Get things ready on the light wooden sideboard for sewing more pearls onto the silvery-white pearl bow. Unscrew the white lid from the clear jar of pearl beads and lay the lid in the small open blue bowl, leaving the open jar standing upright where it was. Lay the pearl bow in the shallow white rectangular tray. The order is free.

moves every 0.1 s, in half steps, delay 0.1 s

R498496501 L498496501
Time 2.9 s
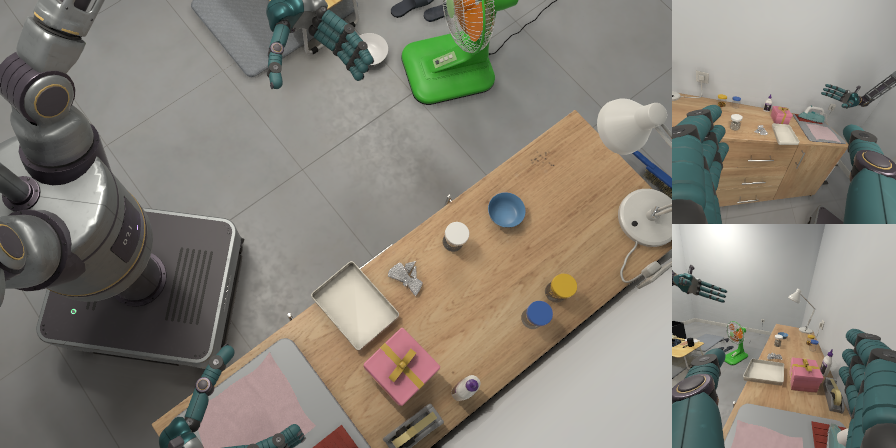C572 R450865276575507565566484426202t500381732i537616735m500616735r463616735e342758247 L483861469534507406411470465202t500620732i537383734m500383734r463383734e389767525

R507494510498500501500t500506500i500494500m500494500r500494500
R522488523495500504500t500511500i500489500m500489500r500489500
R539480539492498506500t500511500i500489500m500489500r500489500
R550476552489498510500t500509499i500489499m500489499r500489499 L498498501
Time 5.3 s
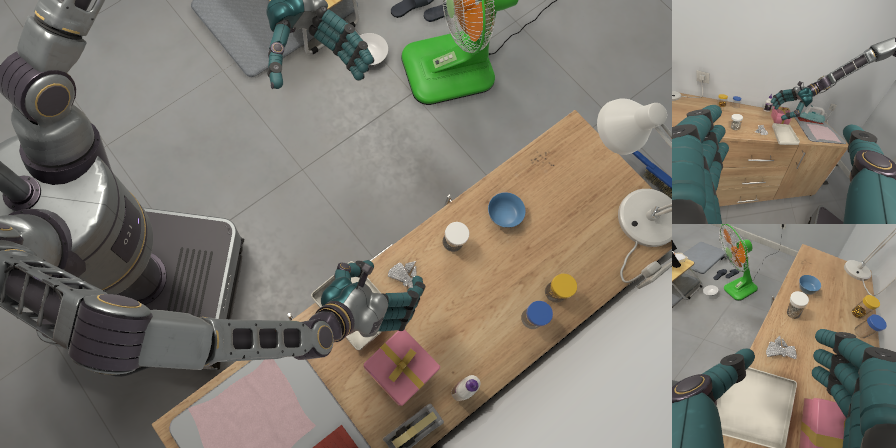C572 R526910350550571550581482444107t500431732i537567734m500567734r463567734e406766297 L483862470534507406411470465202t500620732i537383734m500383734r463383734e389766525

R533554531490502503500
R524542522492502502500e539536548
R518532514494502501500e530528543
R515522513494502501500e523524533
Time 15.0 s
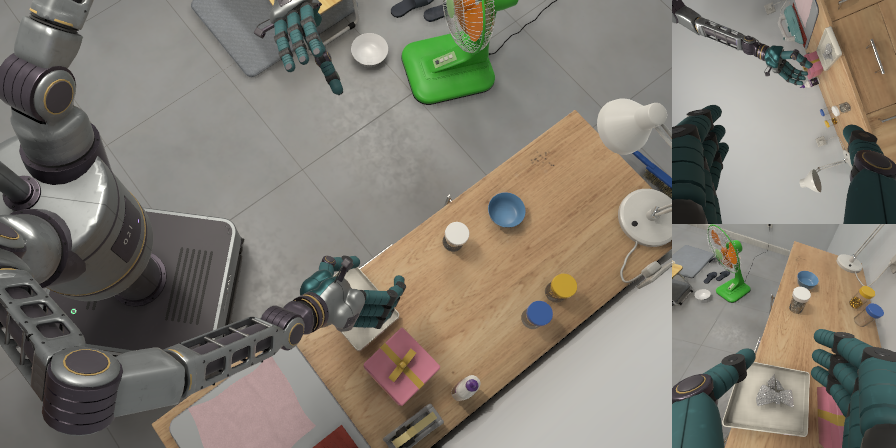C572 R513907349557568547574482435099t500435732i537562734m500562734r463563735e391770271 L483862470534507406532593519202t500620732i537383734m500383734r463383734e377773536

Re506504504
Re506504504
Re506504504
Re507502505
R496496497e506500508 L496492495
Re506500508
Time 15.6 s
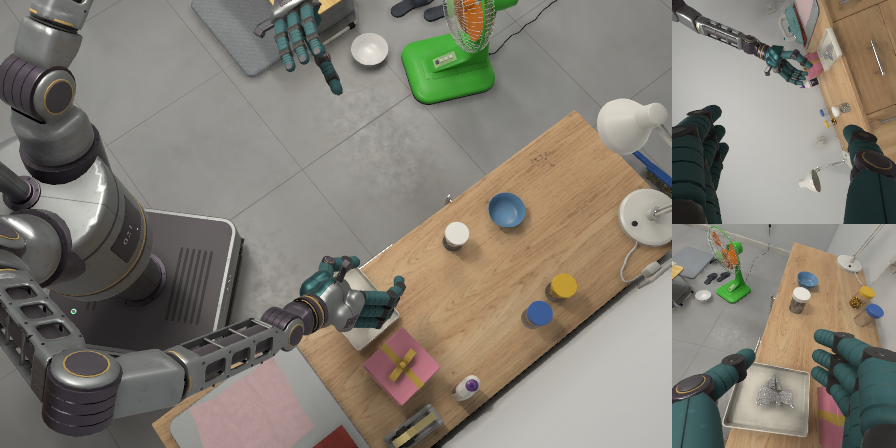C572 R513907349557568547574482435099t500435732i537562734m500562734r463563735e391770271 L483862470534507406532593519202t500620732i537383734m500383734r463383734e377773536

Re507502505 L496494495
Re506502504
Re507502505
Re507504505
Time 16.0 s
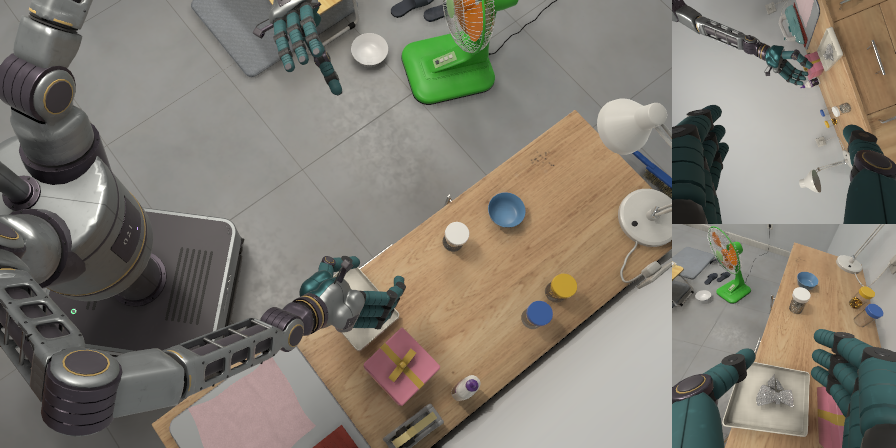C572 R513907349557568547574482435099t500435732i537562734m500562734r463563735e391769271 L482861469534507406532593519202t500620732i537383734m500383734r463383734e377773536

Re506504504
hold
Rt500495501i500510502m500505501r500509501
Rt500480504i500540501m500520504r500537501
Rt500464504i500575489m500535503r500569492
Rt500458500i500573482m500538500r500578479
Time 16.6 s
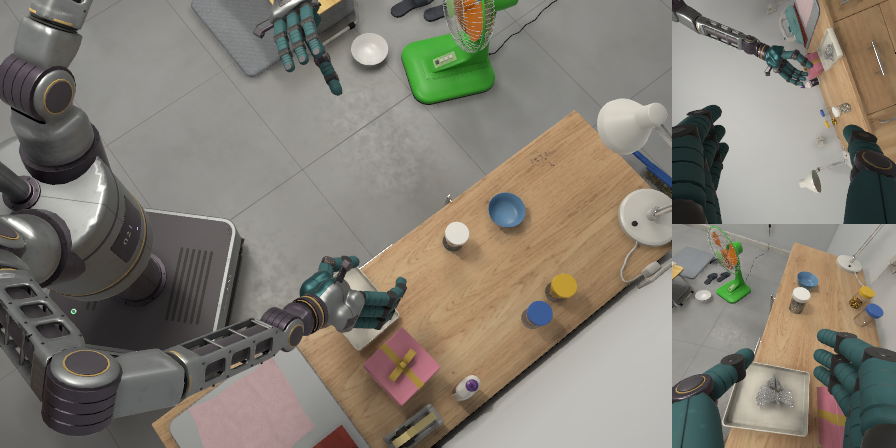C572 R513907349557568547574482435111t500429734i537575737m500569736r463575736e391769271 L483861469534507406532593519202t500620732i537383734m500383734r463383734e377773536

Rt500467497i500558474m500535496r500551481
Rt500481497i500531481r500527484
Rt500488497i500518486r500517487
Rt500491498r500514489
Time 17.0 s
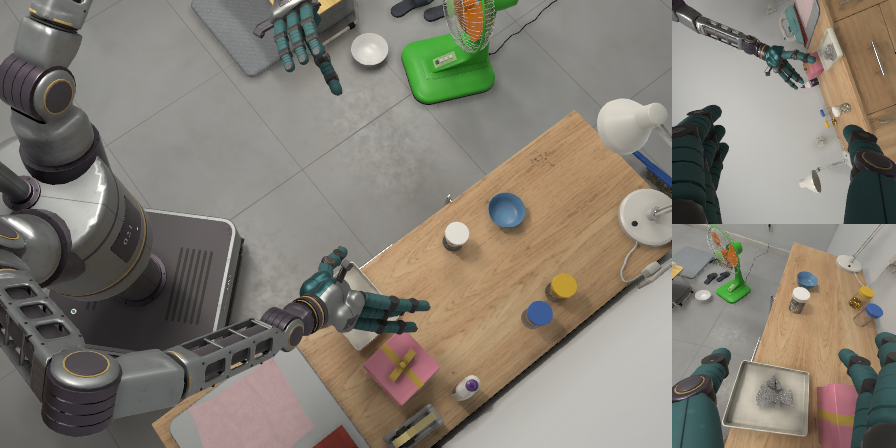C572 R513907349557568547574482435200t500387734i537659711m500615735r463653716e391769271 L482861469534507406532593519202t500620732i537383734m500383734r463383734e377773536

Rt500495498
R498498501t500508499m500495500 L501498493504500498500t500495500i500505500m500505500r500505500
R506500504502500499500t500512499i500501500m500489500 L511504477513502496500t500490500i500510500m500510500r500510500
R512502507504500498500t500511499m500488500 L521510461522504491500t500488500i500512500m500512500r500512500
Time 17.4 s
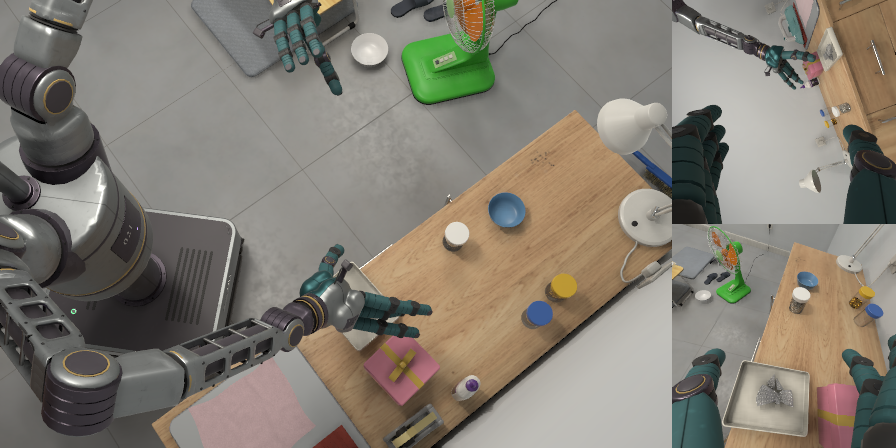C572 R513907349557568547574482435202t500383732i537664706m500615734r463665706e391769271 L483861469534508406532593520202t500618732i537384735m500384735r463384735e377772536

R518504509t500509500m500488500 L526514449530504488500t500490500i500511500m500511500r500511500
R519506511503500496500t500507500m500488500 L528514448534504488500t500492500i500511500m500511500r500511500
R522504514505502496500t500506500m500488500 L528512448537504489500t500494500i500511500m500511500r500511500
R525504510505502496500t500506500m500488500 L529514446537506489500t500494500i500511500m500511500r500511500
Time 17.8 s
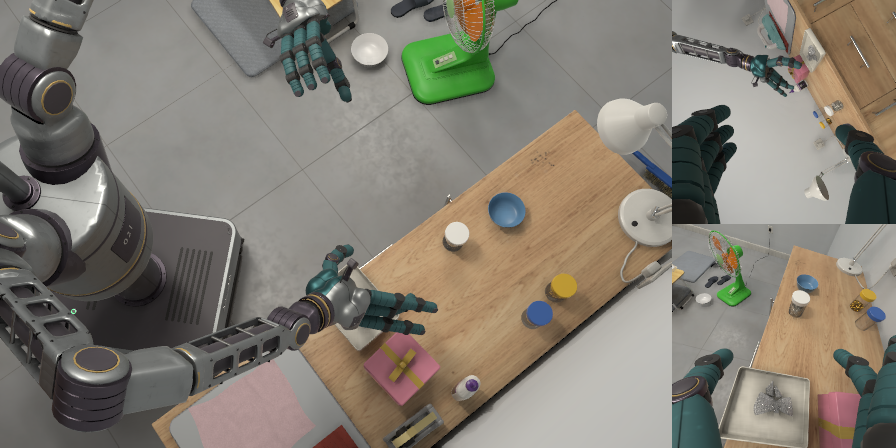C572 R517908352558566548574483435170t500398732i537665706m500596735r463665706e395776271 L489866458532525409542583537174t500604732i537402735m500402735r463402735e381764528

R528506513505502496500t500507500m500488500 L529514446537506489500t500493500i500511500m500511500r500511500
R533506517506502495500t500508500m500488500 L530516448535508490500t500492500i500511500m500511500r500511500
R534510515506502495500t500508500m500488500 L530516448535510490500t500492499i500511500m500511500r500511500
R538508515506502495500t500508499m500488500 L529516446535510490500t500491499i500511500m500511500r500511500e526480463
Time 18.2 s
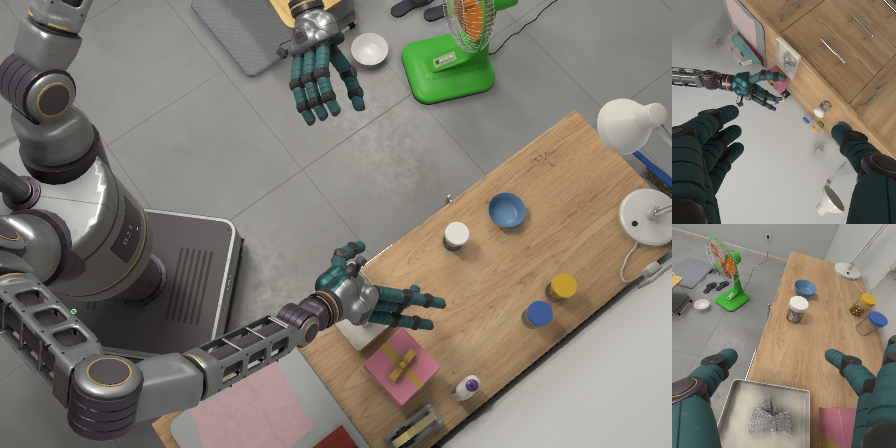C572 R523910356559563550573484434151t500404732i537664706m500583735r463665706e397782270 L495870449530542414550570552155t500597733i537414735m500414735r463414735e385759522

R537512517506502495500t500509499m500488500 L529514446535510490500t500491499i500512500m500512500r500512500e522488472
R538514519507502492500t500509500m500488500 L527514447535512490500t500490500i500512500m500512500r500512500e527492469
R538518515507504492500t500510500m500488500 L529514446534512492500t500490500i500512500m500512500r500512500e537486453
R540518514508504494500t500510500m500488500e518574496 L532514442534514492500t500489500i500512500m500512500r500512500
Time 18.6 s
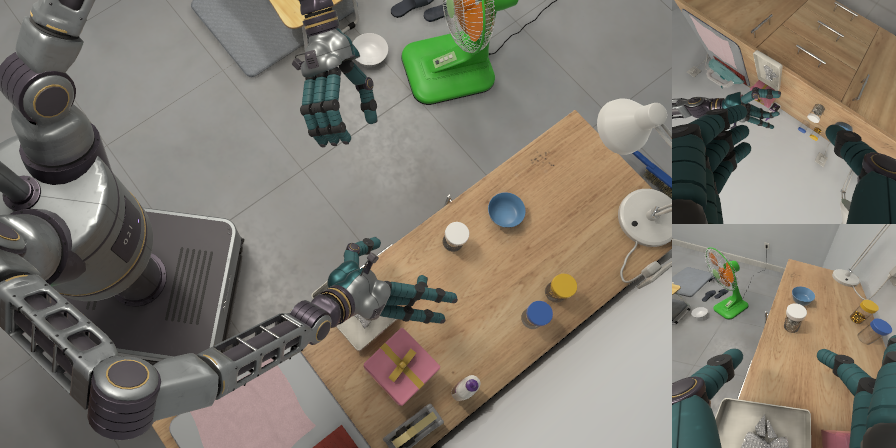C572 R532914361562558553572484433124t500415732i537664706m500567734r463665706e402799267 L503876437526562425562549562128t500586732i537430735m500430735r463430735e392755513

R539520512506502495500t500511500m500488500e529542524 L530514443534514492500t500489500i500512500m500512500r500512500
R540516518505502493500t500510500m500495500e529546524 L530516448532516493500t500489500i500512500m500512500r500512500
R535524516506502495500t500510500m500495500e522562514 L529518446533516495500t500489500i500511500m500511500r500511500
R535522512506504495500t500511500m500496500e524560517 L530518443533516495500t500488500i500505500m500505500r500505500
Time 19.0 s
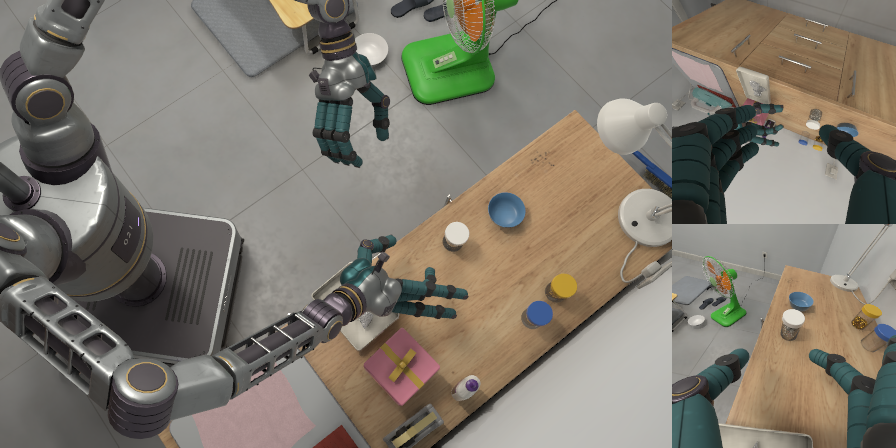C572 R540919366564554555571485431101t500427732i537664707m500556735r463665706e407807272 L510881425520576438571532562101t500573732i537444735m500444735r463444735e402752498

R530522512505504496500t500512500e519552517 L530518443533518495500t500488500i500504500m500504500r500504500
R527518514505504496500t500512500e519552517 L529518446533518495500t500488500
R525516510t500501500m500498500e519542520 L529518446532520498500t500488500
R520514508503502496500t500506499i500497502m500488498r500496503e515538517 L528520444532520498500t500496499i500503499m500503499r500503499
